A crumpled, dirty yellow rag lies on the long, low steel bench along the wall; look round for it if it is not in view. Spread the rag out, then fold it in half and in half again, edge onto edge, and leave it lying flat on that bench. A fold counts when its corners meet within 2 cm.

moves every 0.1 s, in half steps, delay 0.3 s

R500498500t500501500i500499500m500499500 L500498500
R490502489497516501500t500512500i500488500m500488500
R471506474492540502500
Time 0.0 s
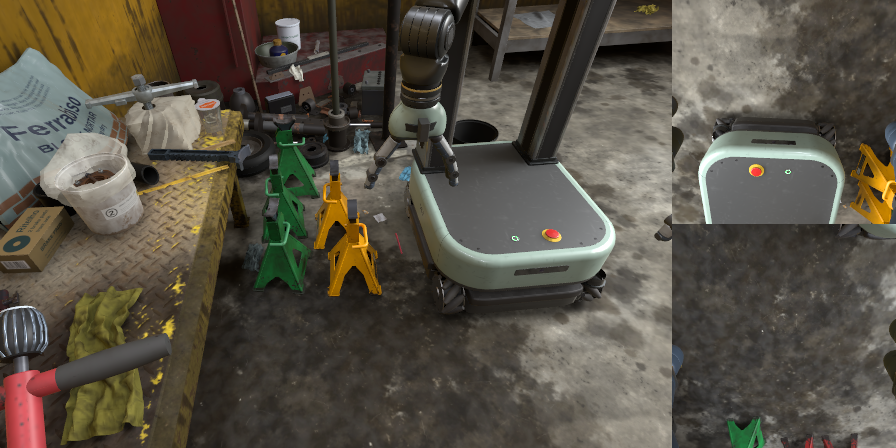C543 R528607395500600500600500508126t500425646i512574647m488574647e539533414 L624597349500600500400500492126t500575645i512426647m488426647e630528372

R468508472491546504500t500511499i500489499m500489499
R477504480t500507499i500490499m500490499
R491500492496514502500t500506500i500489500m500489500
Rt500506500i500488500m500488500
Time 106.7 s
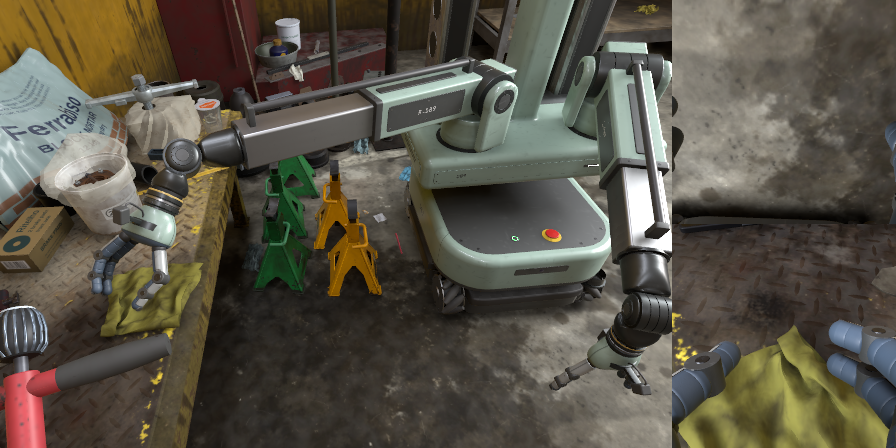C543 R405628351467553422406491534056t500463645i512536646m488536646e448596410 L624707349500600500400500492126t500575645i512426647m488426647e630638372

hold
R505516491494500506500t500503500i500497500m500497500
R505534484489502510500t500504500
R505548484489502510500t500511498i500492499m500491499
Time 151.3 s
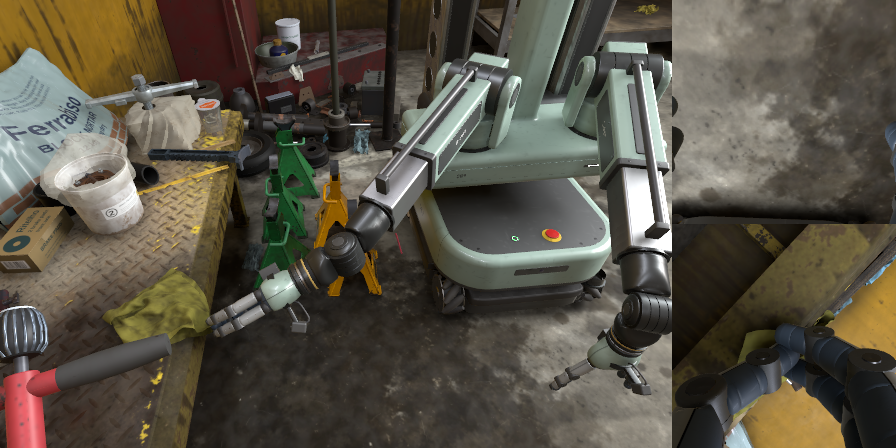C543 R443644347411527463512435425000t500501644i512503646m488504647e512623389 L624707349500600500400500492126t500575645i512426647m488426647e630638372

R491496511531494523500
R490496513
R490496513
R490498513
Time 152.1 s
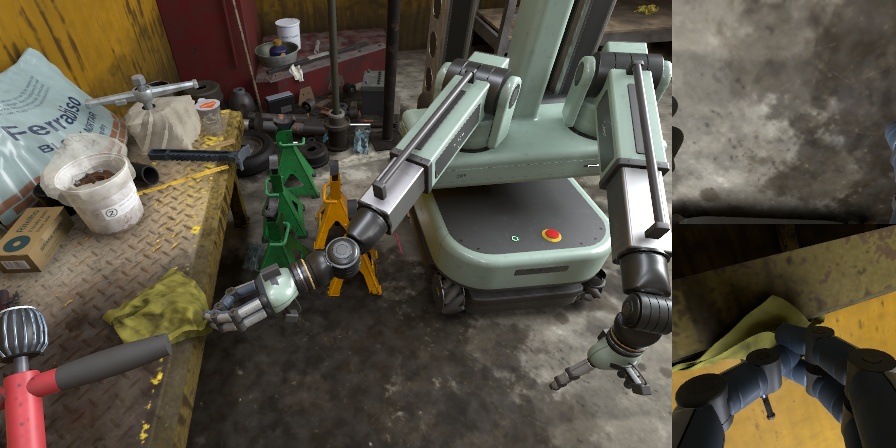C543 R441643350409514462535479409000t500501644i512503646m488504647e511628393 L624707349500600500400500492126t500575645i512426647m488426647e630638372

hold
hold
hold
Rt500505495i500496496m500494495
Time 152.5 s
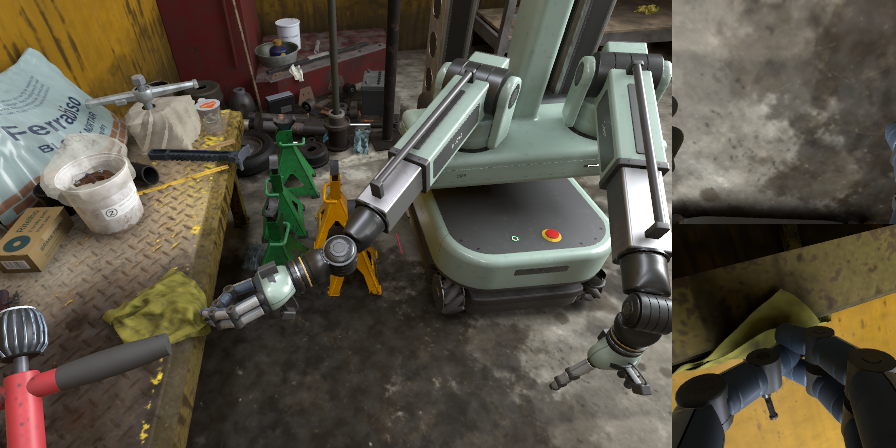C543 R439643351409514462535479409000t500501644i512503646m488504647e510628394 L624707349500600500400500492126t500575645i512426647m488426647e630638372

R503498499t500481501i500514500m500513499
Rt500469502i500528501m500528500
Rt500462503i500525502m500528501
Ri500522501m500524500
Rt500488500m500511500
hold
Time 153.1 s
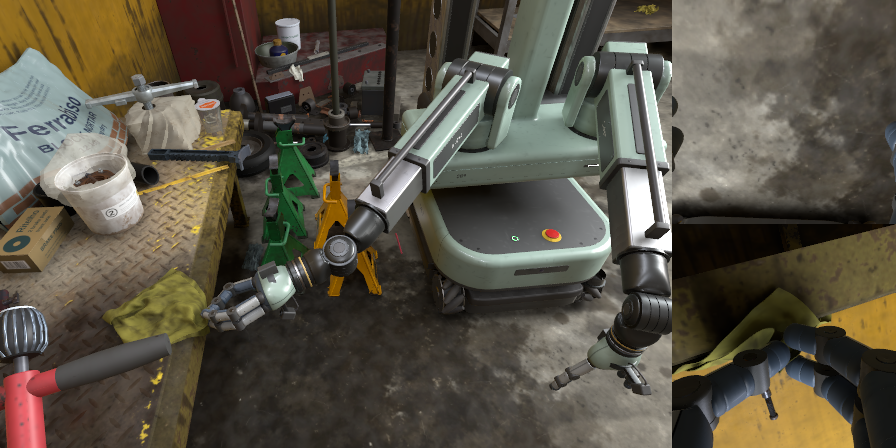C543 R439643351409514462535479409008t500488644i512513646m488513646e511628394 L624707349500600500400500492126t500575645i512426647m488426647e630638372

Rm500501500
hold
hold
R506498501
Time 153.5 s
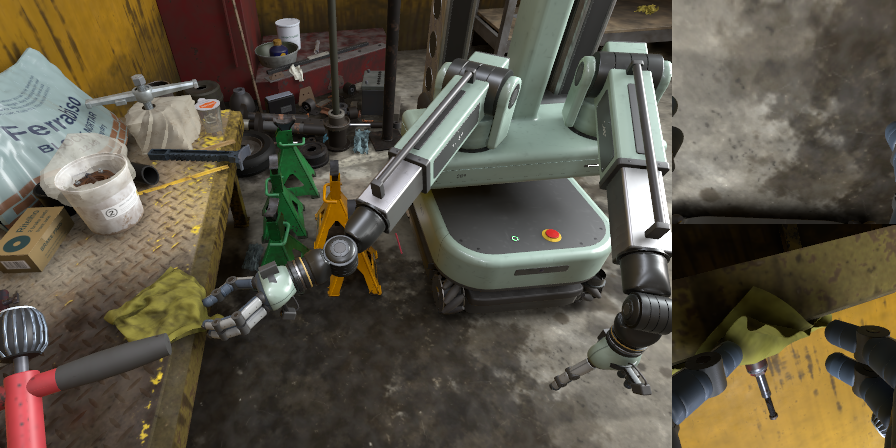C543 R440643351409514462535479409053t500464645i512534647m488535647e511628394 L624707349500600500400500492126t500575645i512426647m488426647e630638372

R513496501
R523496500t500499500
R531492499498500499500
R531488499485502486500
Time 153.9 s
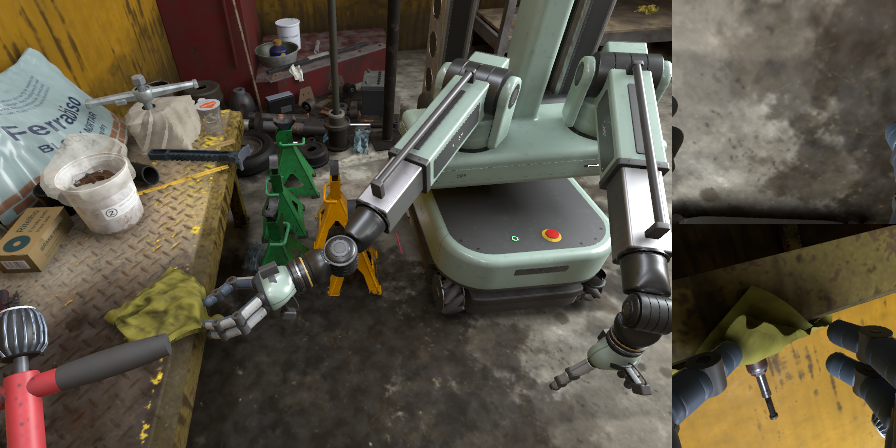C543 R440643351409514462535479409054t500464645i512535647m488535647e511628394 L624707349500600500400500492126t500575645i512426647m488426647e630638372

R529482503467506474500t500501500
R526474503444512453500
R522466506427516439500
R514460508416522430500
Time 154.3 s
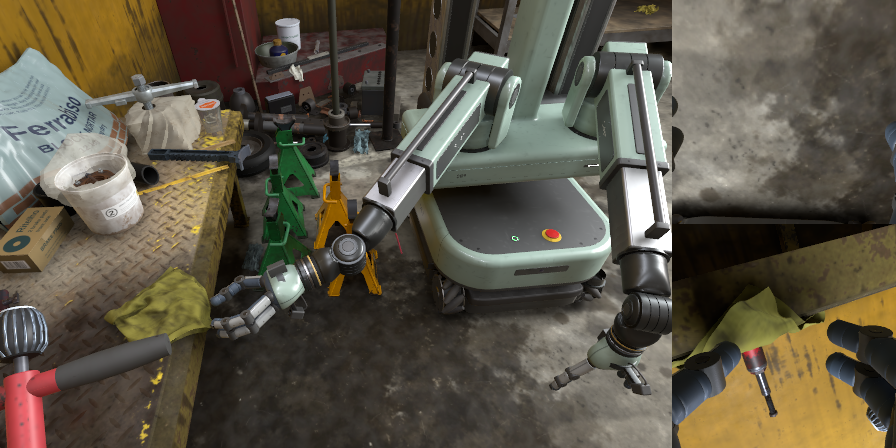C543 R444642351409515462534476409055t500463645i512535647m488535647e515627394 L624707349500600500400500492126t500575645i512426647m488426647e630638372

R506458510413528426500
R500456512414532424500
R495458516415536423500
R490462517417538424500
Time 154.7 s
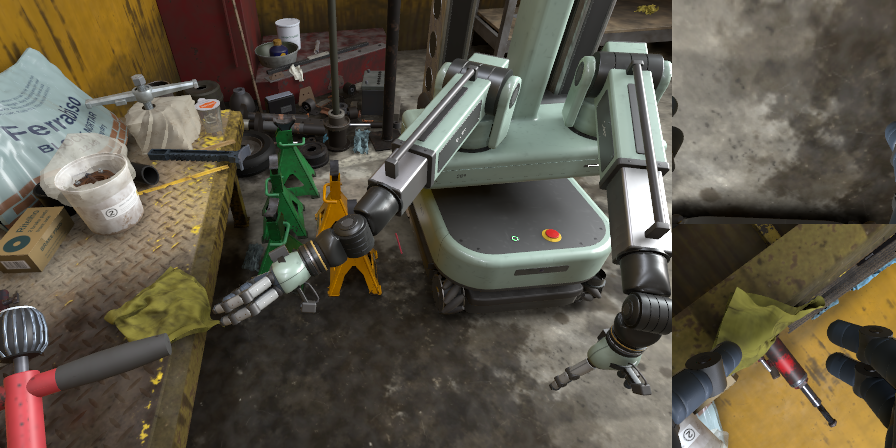C543 R448638352412529461513437424054t500464646i512535647m488535647e516617396 L624707349500600500400500492126t500575645i512426647m488426647e630638372

R486468520420542423500
R470474524426550420500
R453476526435554418500
R433480528441556419500
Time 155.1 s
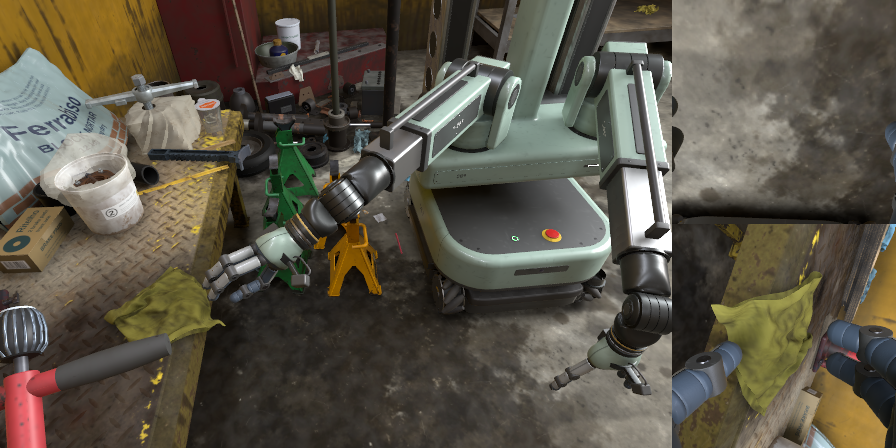C543 R447632355421546459467412465054t500464646i512535647m488535647e512603399 L624707349500600500400500492126t500575645i512426647m488426647e630638372

R420484530445554424500
R420488530453548433500
R429490526462538446500
R452494518476524465500
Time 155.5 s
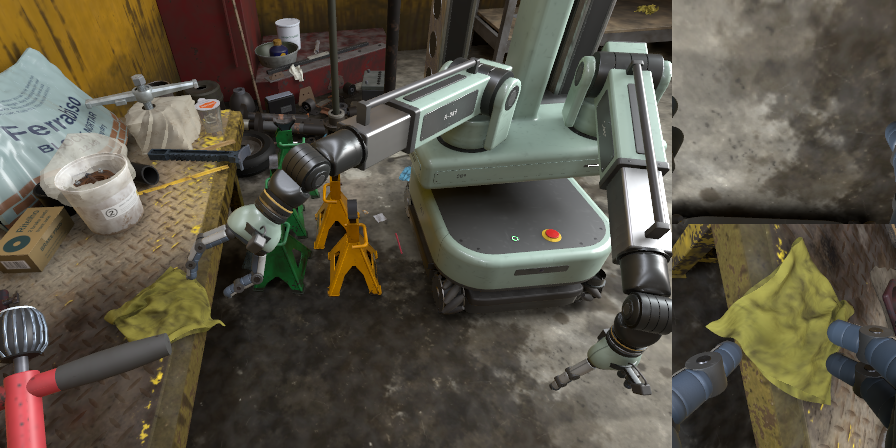C543 R440629359434564459427434514054t500464646i512535647m488535647e499592401 L624707349500600500400500492126t500575645i512426647m488426647e630638372

hold
hold
hold
hold
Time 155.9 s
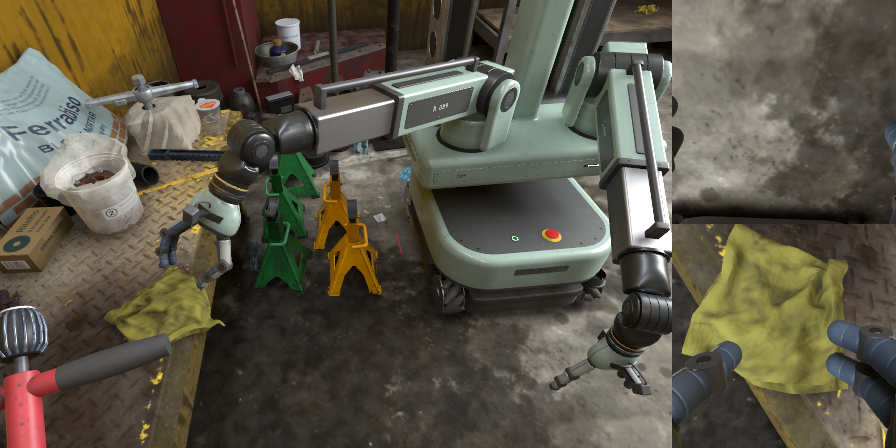C543 R429628364448574457417468545054t500464646i512535647m488535647e480586404 L624707349500600500400500492126t500575645i512426647m488426647e630638372

R498500503501490503500t500506500i500494500m500494500
R496504507504480505500t500512500i500488500m500488500
R493508512505472507500t500512500i500487500m500488500
R495508513505470507500t500512500i500487500m500487500
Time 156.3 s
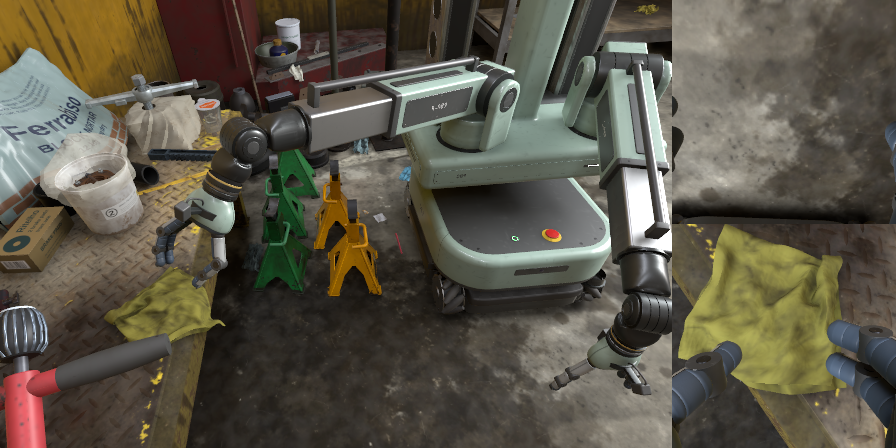C543 R428628364449574457417470547054t500464646i512535647m488535647e479586405 L624707349500600500400500492126t500575645i512426647m488426647e630638372

R495508513505470507500t500507498i500494498m500494498
R493508512505468507500t500504500i500495500m500495500
R493508512507468509500t500507498i500494498m500494498
R492508514507468509500t500514495i500488497m500489497
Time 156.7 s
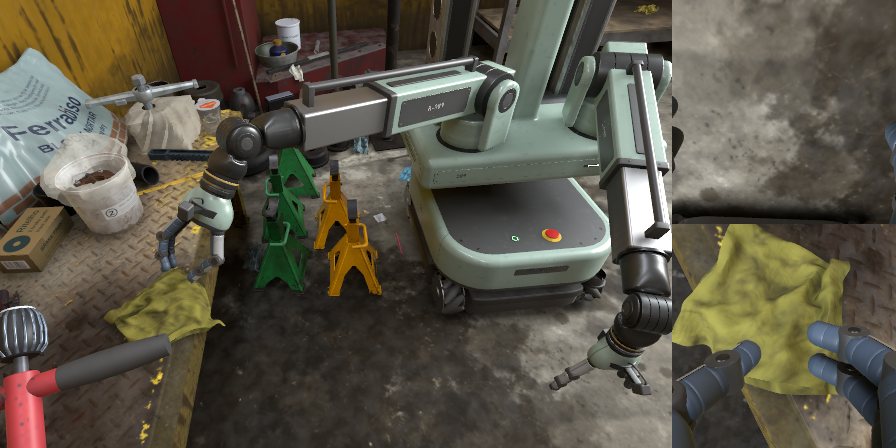C543 R427629366453574451412466533026t500478646i512521647m488522647e476587408 L624707349500600500400500492126t500575645i512426647m488426647e630638372

R493508512507470509500t500502500i500498500m500498500
R493508512505470507500t500495502i500503501m500503501
R493506512505470507500i500506502
R493506512505468507500m500503501
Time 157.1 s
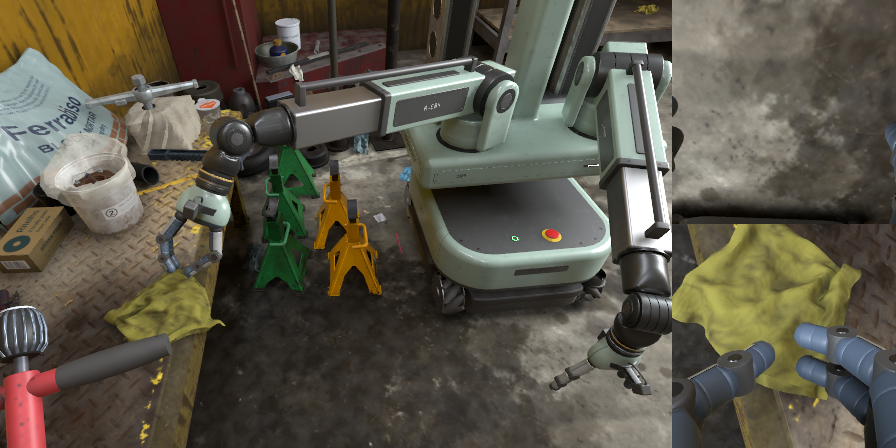C543 R425631368459574446409461515007t500488642i512513645m488513644e472588413 L624707349500600500400500492126t500575645i512426647m488426647e630638372

R493508512507468509500
R493508512505470507500
R496504507504478505500
hold
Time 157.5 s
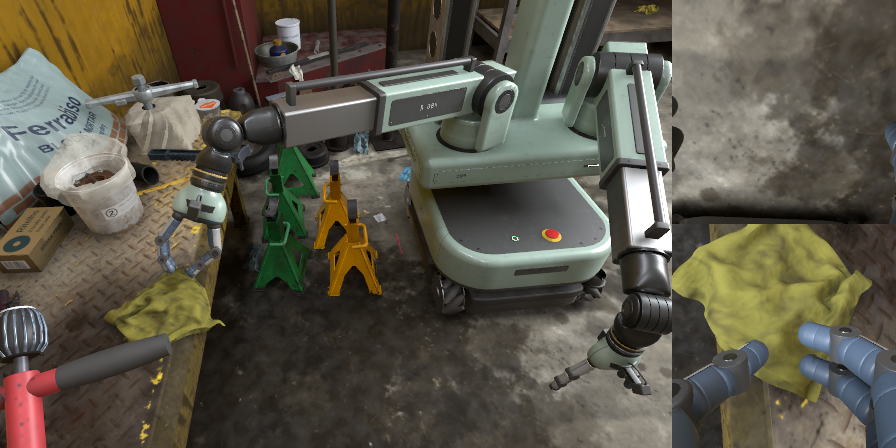C543 R424632369466574441410457498019t500481645i512517646m488518646e468590416 L624707349500600500400500492126t500575645i512426647m488426647e630638372

hold
hold
R502498501
hold
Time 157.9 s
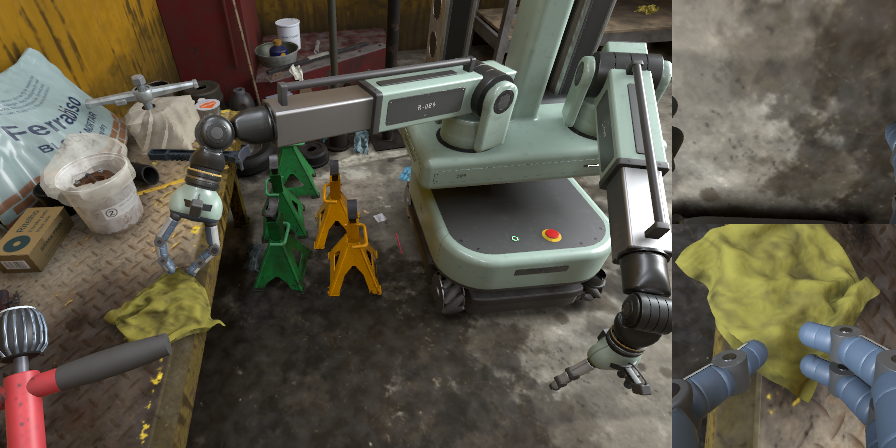C543 R424634371471574439412455486020t500481645i512518646m488518646e464591419 L624707349500600500400500492126t500575645i512426647m488426647e630638372

R502504501500502500500
R500512500
R502516501500504500500
R502516501
R502512501
R500508500
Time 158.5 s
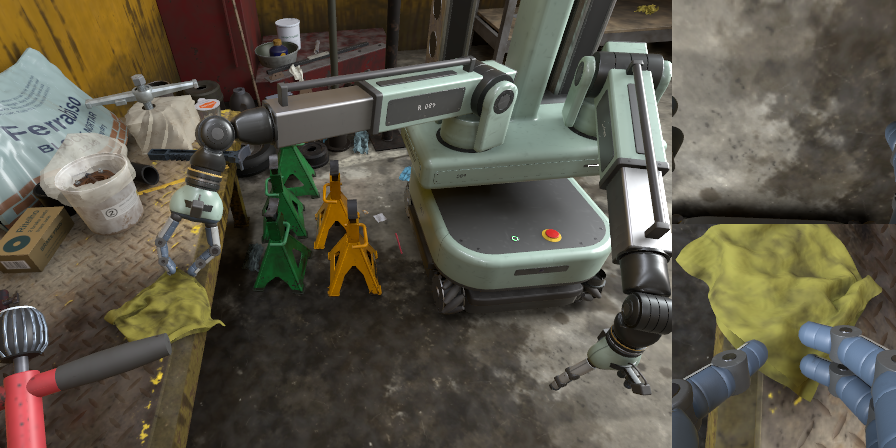C543 R424635371471574440412455487020t500481645i512518646m488518646e464591419 L624707349500600500400500492126t500575645i512426647m488426647e630638372

R500504500
R500502500
hold
hold
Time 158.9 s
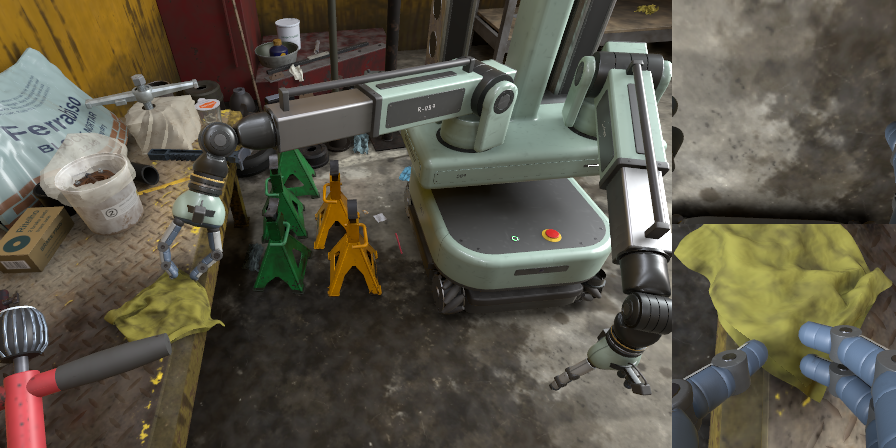C543 R424637371470574440412455488020t500481645i512518646m488518646e464594419 L624707349500600500400500492126t500575645i512426647m488426647e630638372

hold
R500502500
R500506500
R500508500
R502508501500502500500
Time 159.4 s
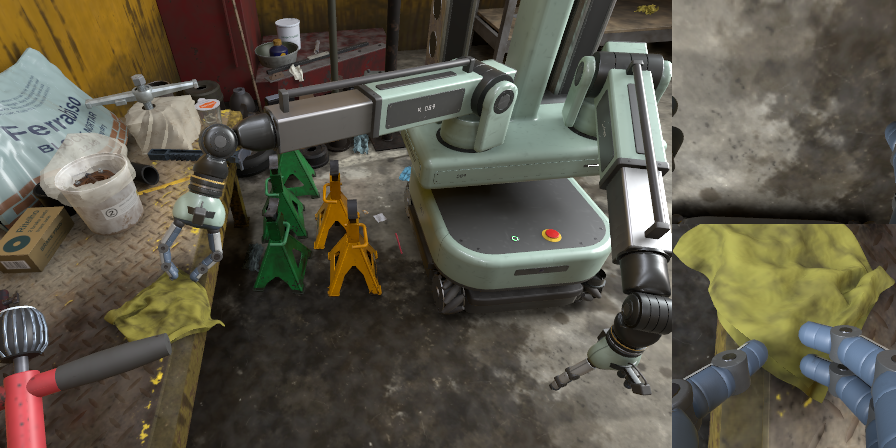C543 R424638371470574440412455488020t500481645i512518646m488518646e464594419 L624707349500600500400500492126t500575645i512426647m488426647e630638372

hold
hold
R500502500
Rt500498501
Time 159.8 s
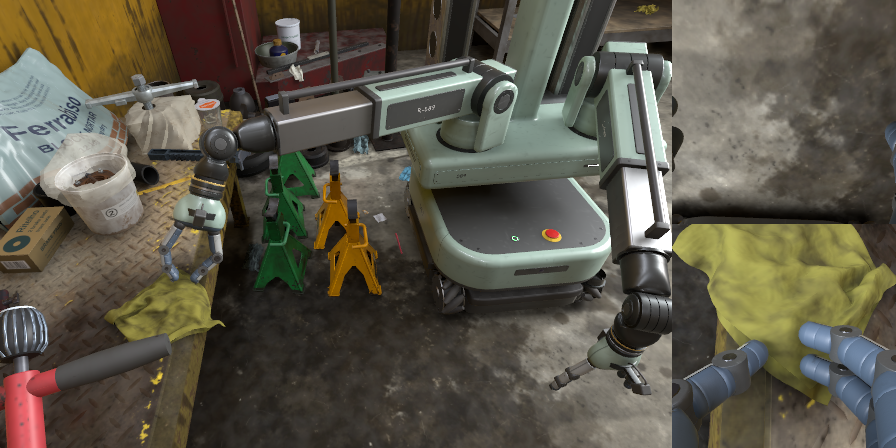C543 R424639371470574440412455488019t500481645i512518646m488518646e464595419 L624707349500600500400500492126t500575645i512426647m488426647e630638372

hold
Rt500497501
R497500501498504496500t500487501i500509500m500508500
R495500501495514488500t500486501
R494500503492522482500t500484501i500507500
R494502503491526481500t500486502
R494502506491526483500t500487502
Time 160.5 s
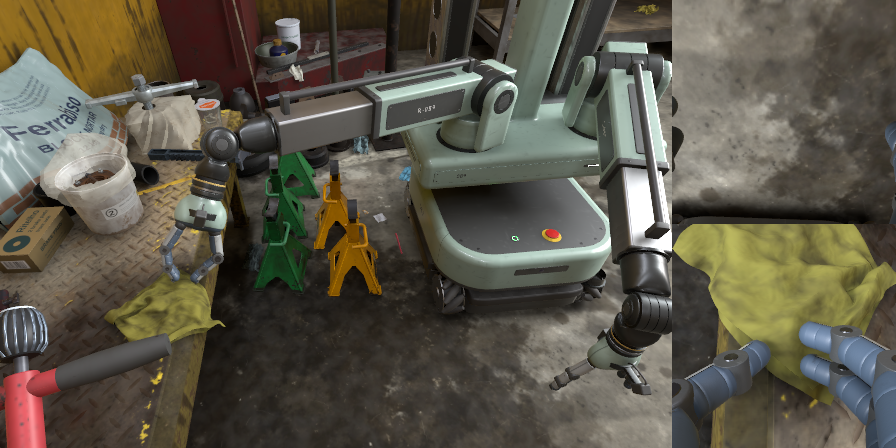C543 R424639371470574440411455489020t500482645i512519647m488519646e465595419 L624707349500600500400500492126t500575645i512426647m488426647e630638372

R495502504494524487500
R496502502494518490500t500490502
hold
hold
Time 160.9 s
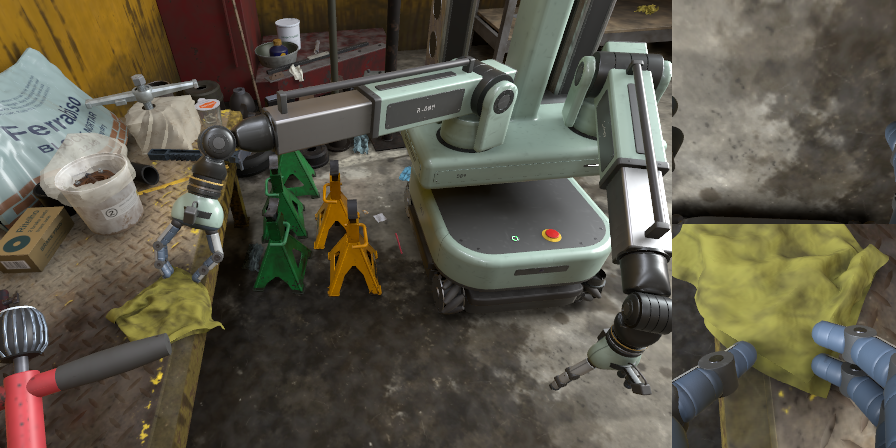C543 R422639372469574440407464503035t500473644i512526647m488526646e463595419 L624707349500600500400500492126t500575645i512426647m488426647e630638372

R501504498t500494502
hold
Rt500495502
hold
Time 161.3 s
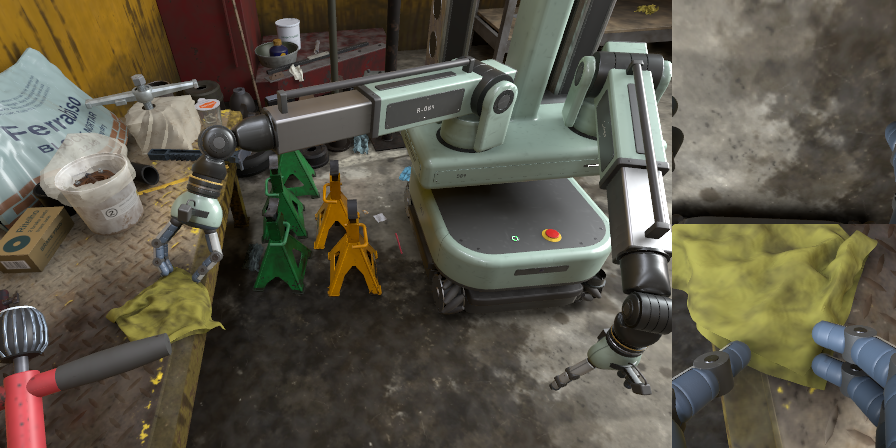C543 R421639372468574441406469511039t500470645i512526647m488526646e463595419 L624707349500600500400500492126t500575645i512426647m488426647e630638372

Rt500496501
R502502497
R502494497t500497501
R501484498502500501500
R501484498t500498501
Rt500502500
Rt500504499
Rt500504499
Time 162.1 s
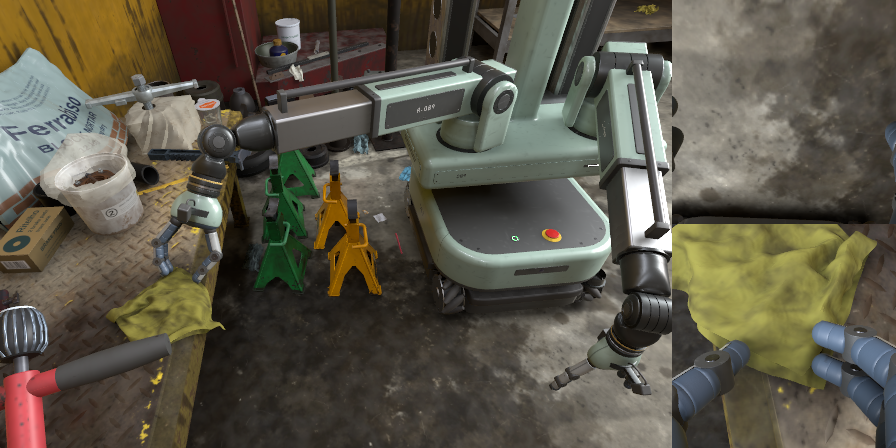C543 R421638372468574441406469511040t500468647i512526647m488526646e463594419 L624707349500600500400500492126t500575645i512426647m488426647e630638372

Rt500503499
hold
R503494499505500503500t500506499i500495500m500495500
R508492498514498508500
R515492495523494509500t500505500i500495500
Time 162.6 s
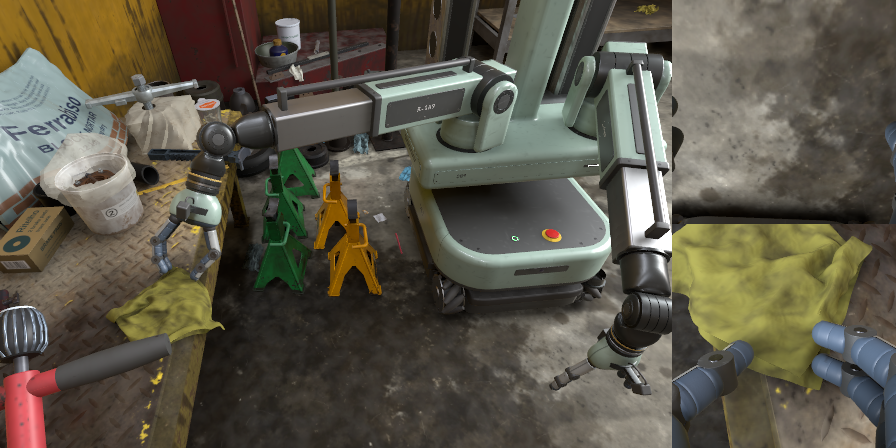C543 R421637372468574441406468511037t500472646i512526647m488526646e464593419 L624707349500600500400500492126t500575645i512426647m488426647e630638372

R516494496526492503500t500504500i500495500m500495500
R514498496522492499500t500504500
R508502498t500506499i500495499m500496499
R504506498t500502500i500499500m500498500
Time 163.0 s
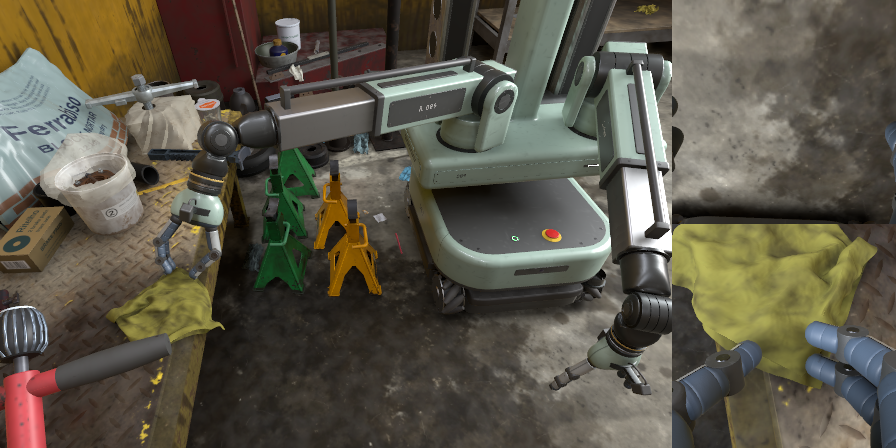C543 R423636372466578447407464507026t500478645i512521647m488521646e465592417 L624707349500600500400500492126t500575645i512426647m488426647e630638372

R503510499t500506498i500495498m500495498
R501512498502500501500t500499500i500501500m500501500
R500512500t500499501m500501501
R500508500i500502501
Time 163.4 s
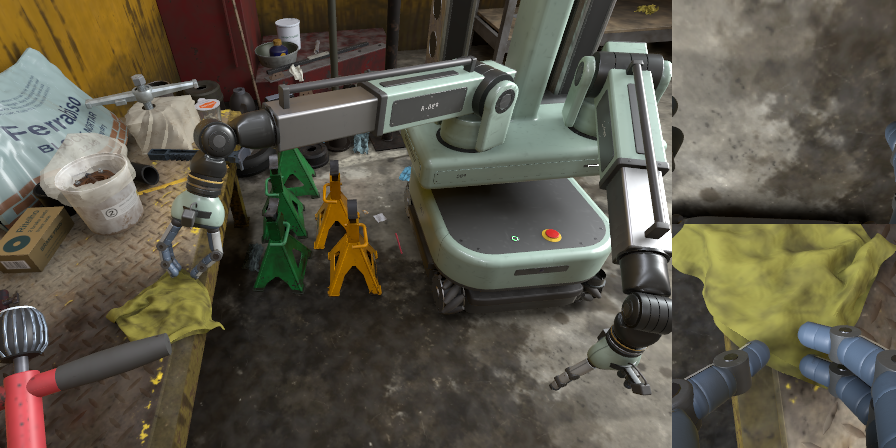C543 R424637372469582452406465502018t500482645i512517646m488517646e465589413 L624707349500600500400500492126t500575645i512426647m488426647e630638372

hold
R502500501
hold
Rt500499500
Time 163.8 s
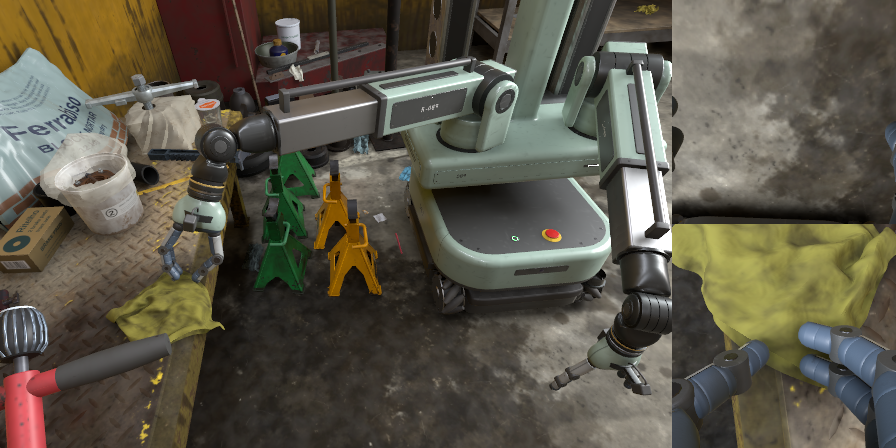C543 R424639372468582452406465501019t500482645i512517646m488518647e465591413 L624707349500600500400500492126t500575645i512426647m488426647e630638372

hold
R500500500498500499500t500498500
R500500500497500494500
R499500502493498489500
Rt500498501
hold
Rt500500501
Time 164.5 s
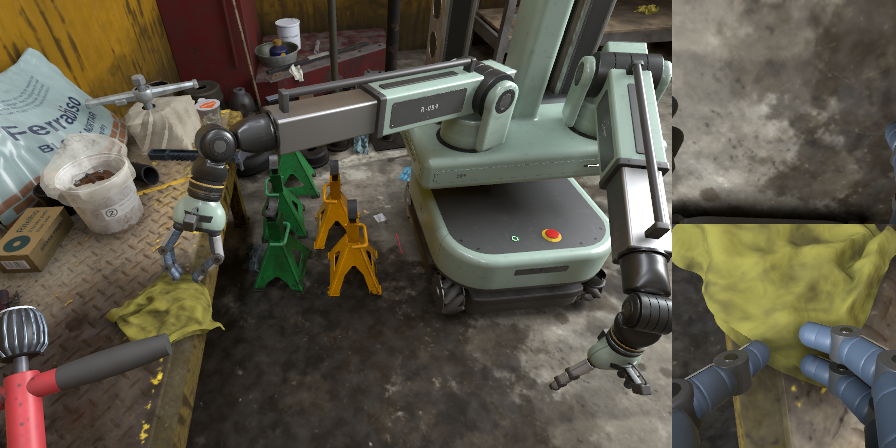C543 R424639372470582451406466502019t500482645i512518646m488518647e465591413 L624707349500600500400500492126t500575645i512426647m488426647e630638372

Rt500501500m500499500
hold
Rm500498499
R498502499499504497500t500491499i500509500m500508499
R495500501499512497500m500510499
R492500502498516496500t500491500m500511500
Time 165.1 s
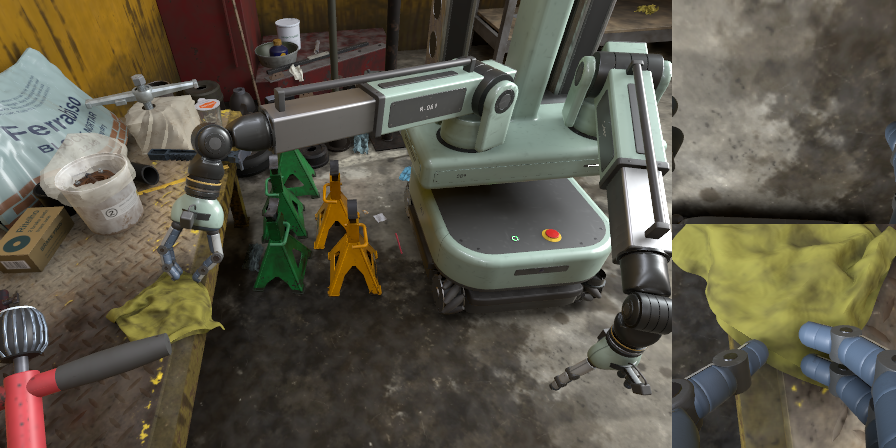C543 R424639372473582449405469502020t500481646i512518646m488518647e463591414 L624707349500600500400500492126t500575645i512426647m488426647e630638372

R492500502497516494500t500492501m500505500
R492500502495512493500t500493502m500500501
R492500502497510494500t500493502
R495500501499506495500
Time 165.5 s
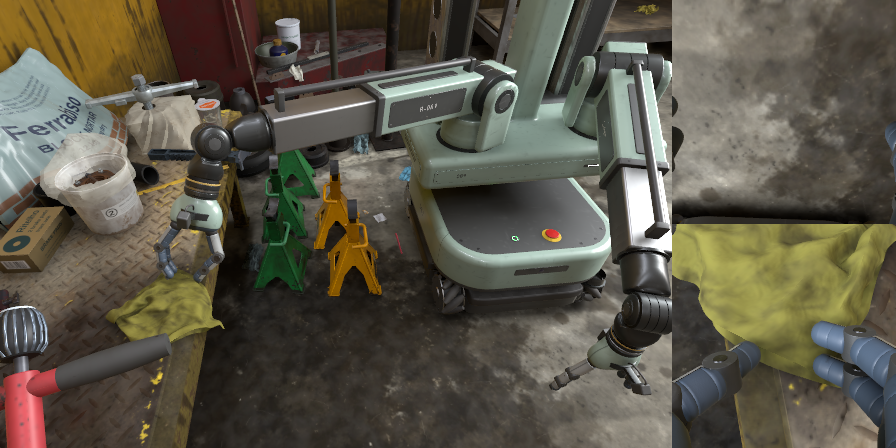C543 R423639372471582450405471508034t500476644i512526646m488528646e463591414 L624707349500600500400500492126t500575645i512426647m488426647e630638372

R498502499499504497500
Rt500496501
hold
hold
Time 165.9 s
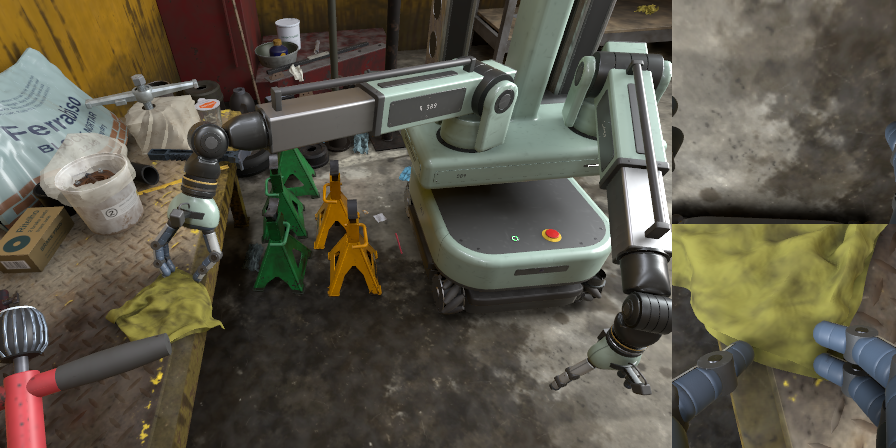C543 R422639373472582450404475513038t500472645i512526646m488527647e461591415 L624707349500600500400500492126t500575645i512426647m488426647e630638372

R499488497
R499478497
R501476498
Rt500502500
Rt500503499
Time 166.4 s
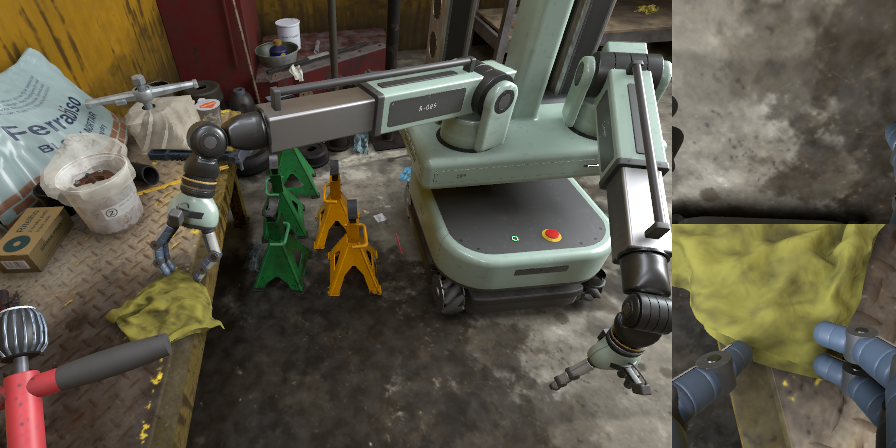C543 R422639373472582450404476514040t500470646i512526646m488527647e461591415 L624707349500600500400500492126t500575645i512426647m488426647e630638372

Rt500504499
hold
R500496500t500501500
hold
hold
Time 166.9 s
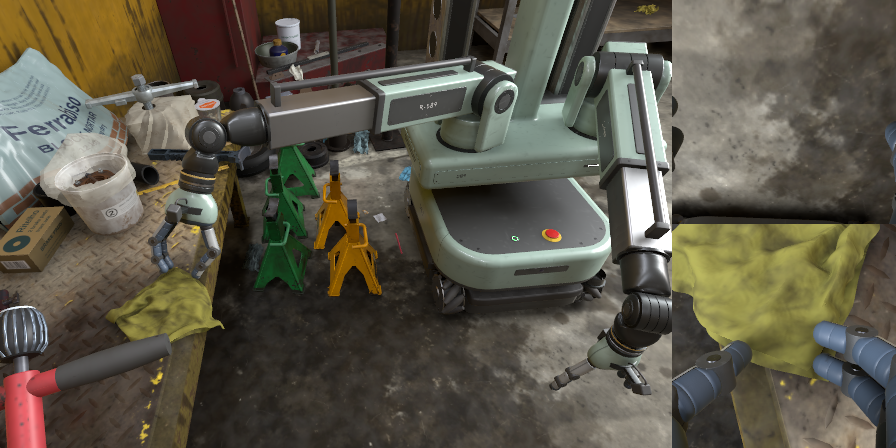C543 R422636373472582450404475514037t500472645i512526646m488527647e461589414 L624707349500600500400500492126t500575645i512426647m488426647e630638372

R500496500
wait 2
R504494498501496503500t500510500i500490500m500495500
R506492497503492506500
R509492496506490510500t500505500i500495500m500494500
R508492498507488511500t500504500i500496500m500494500
R508492498507488511500t500502500m500494500
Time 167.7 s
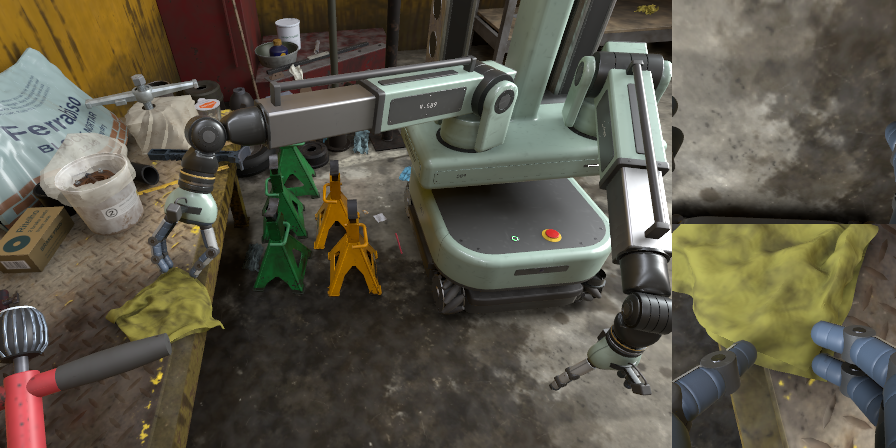C543 R422636372472582450404475513030t500476646i512523647m488525647e461589414 L624707349500600500400500492126t500575645i512426647m488426647e630638372

R508492498506488510500t500505499i500496499m500497499
R509492496506488510500t500501500i500499500m500499500
R508494498506490510500m500499500
R505494499505492507500
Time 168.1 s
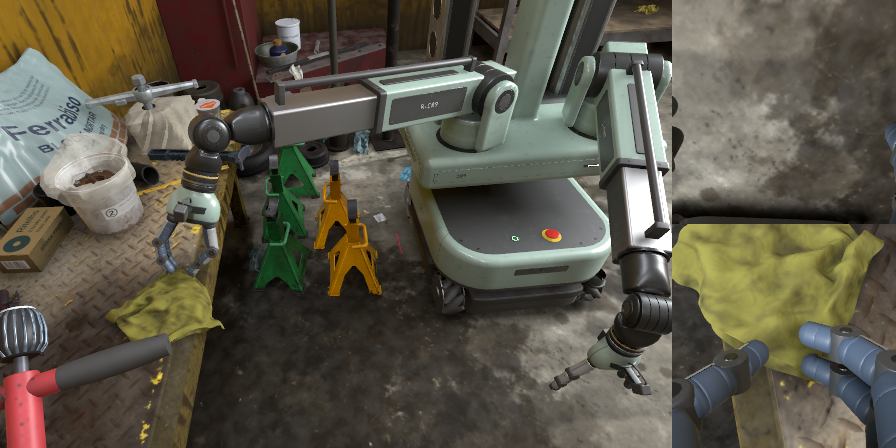C543 R423635372470582451405468505018t500482645i512517647m488518647e463588414 L624707349500600500400500492126t500575645i512426647m488426647e630638372

R503496499
hold
hold
hold
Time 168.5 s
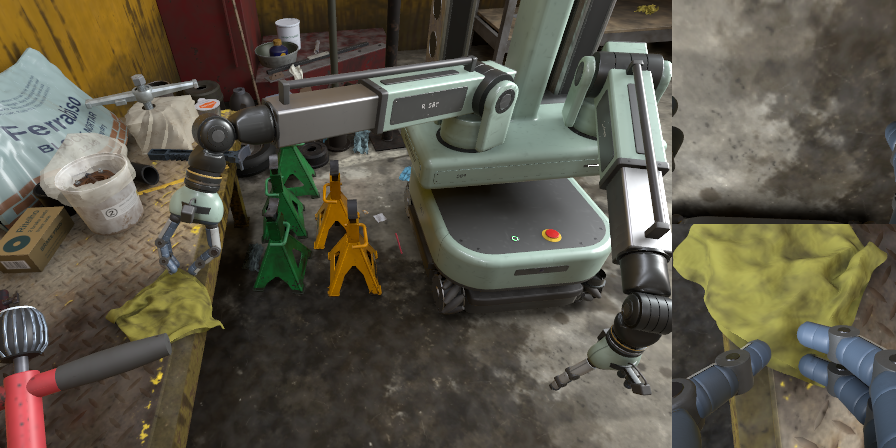C543 R424634372468582452407464499017t500483645i512517647m488517647e465587413 L624707349500600500400500492126t500575645i512426647m488426647e630638372

hold
hold
R503500499
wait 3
R531482495501490522500t500494500i500506500m500506500
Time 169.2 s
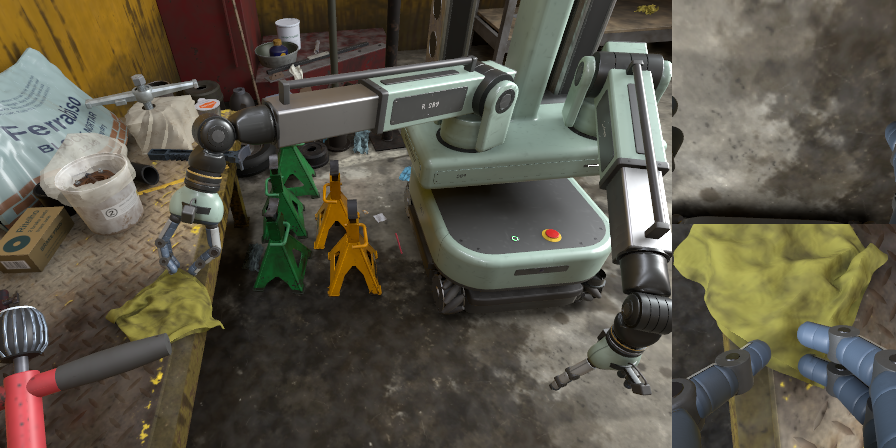C543 R424634372468582452407463499017t500483645i512517647m488517647e465587413 L624707349500600500400500492126t500575645i512426647m488426647e630638372

R563472488504482544500t500482500i500518500m500518500
R588474480504476560500t500476500i500524500m500524500
R597488473507474564500i500519500
R601510466505474563500
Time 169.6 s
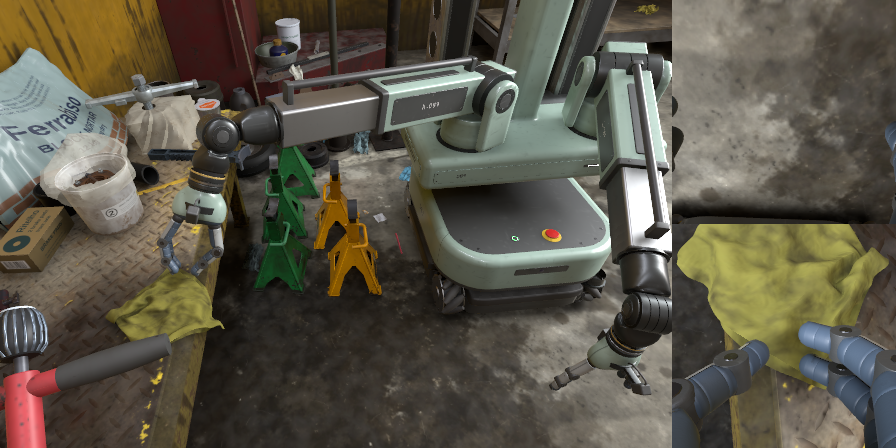C543 R426634371465580452409458496022t500480645i512519647m488519647e467587413 L624707349500600500400500492126t500575645i512426647m488426647e630638372

R598524460506474561500
R577540455504476556500
R551548453506478550500
R522556455504482541500
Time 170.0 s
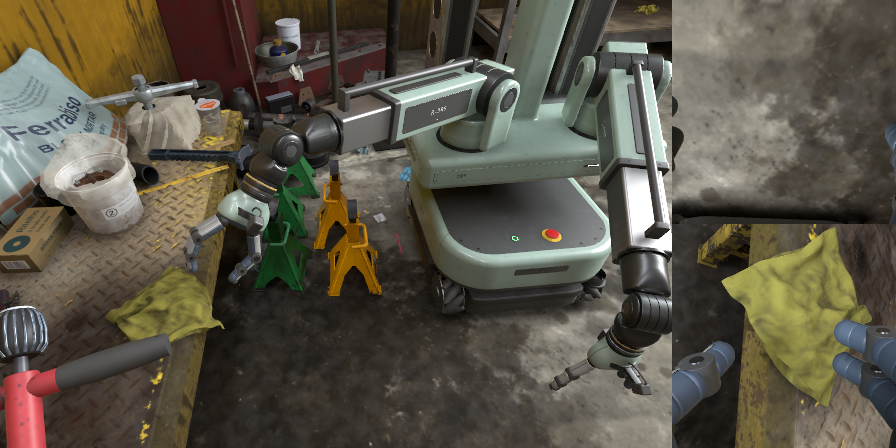C543 R442632366446565447432429482064t500459645i512540647m488540647e492593413 L624707349500600500400500492126t500575645i512426647m488426647e630638372

R503560460502486532500
R490558466502488524500
R483552474501492519500
R487534483500494512500
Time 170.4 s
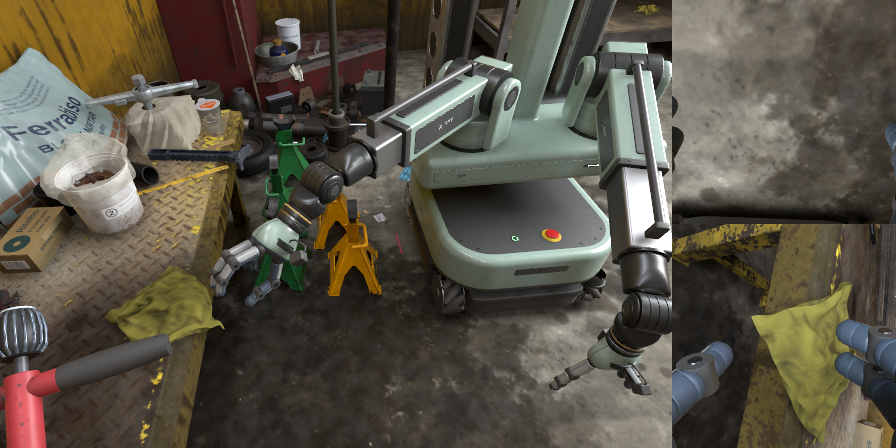C543 R449640359436550442457414473066t500458645i512541647m488541647e507606411 L624707349500600500400500492126t500575645i512426647m488426647e630638372

R493518491
hold
hold
hold
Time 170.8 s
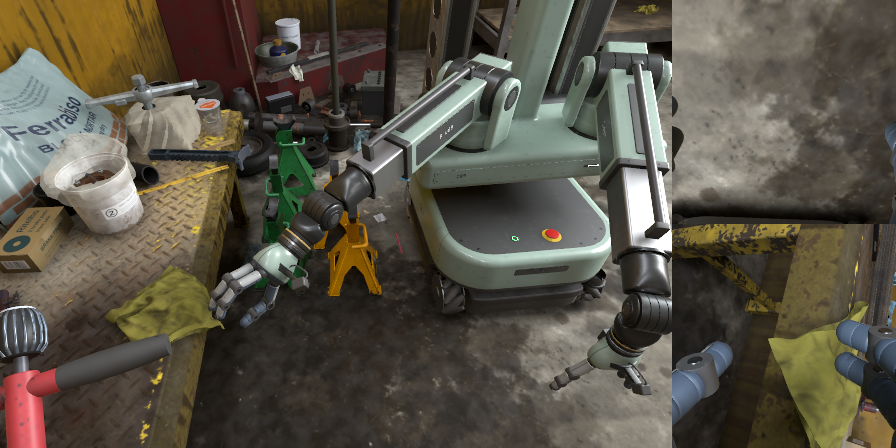C543 R447648354434544439467410471066t500458645i512541647m488541647e506617408 L624707349500600500400500492126t500575645i512426647m488426647e630638372

R480494495
R460490488
R445488484
R443484483
R453478486
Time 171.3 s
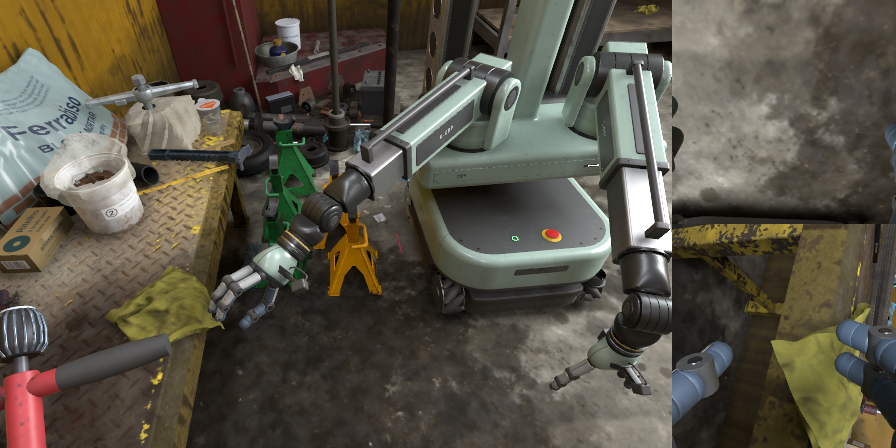C543 R446649354434544439468410471066t500458645i512541647m488541647e505618408 L624707349500600500400500492126t500575645i512426647m488426647e630638372

R464472490
R479468497
R491470499
R497476501
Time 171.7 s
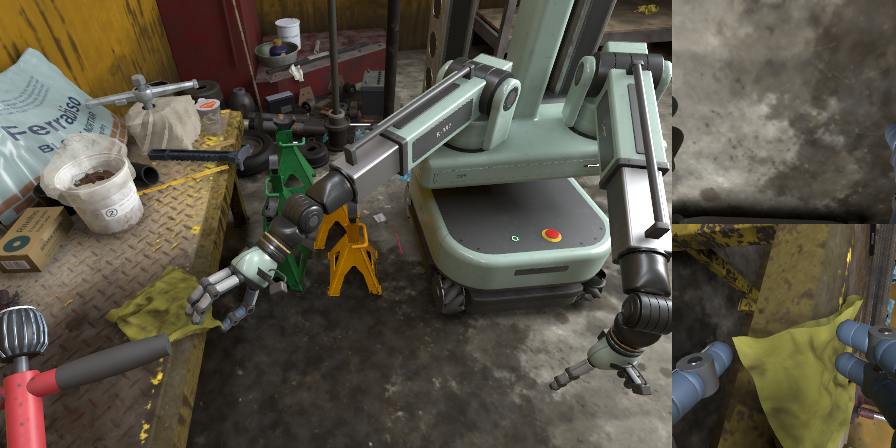C543 R437647351434544439467410471066t500458645i512541647m488541647e496616405 L624707349500600500400500492126t500575645i512426647m488426647e630638372

hold
hold
hold
hold
